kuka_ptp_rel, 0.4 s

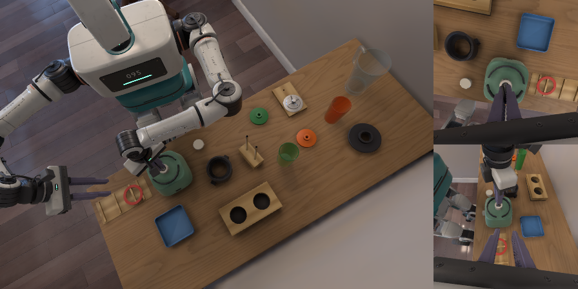R joints 101 61 -80 97 -56 87 -49, 452 -205 267, 0 54 -84, 100 0 0, 30. L joints 98 6 -85 89 -82 96 -66, 410 -40 167, 0 0 -100, 50 -86 0, 4. Torso joints 284. Base. Camera 712 188 1067, -33 -1 -95, 30 95 -11

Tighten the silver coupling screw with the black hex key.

R: PTP_REL {A1 -0.10, A2 0.09, A3 -0.03, A4 0.11, A5 -0.04, A6 -0.12, A7 -0.06}
L: PTP_REL {A1 1.58, A2 0.14, A3 -1.91, A4 0.22, A5 1.45, A6 -1.77, A7 46.37}
L: GRIP(0.0)
SET_torso({t1 1.0})
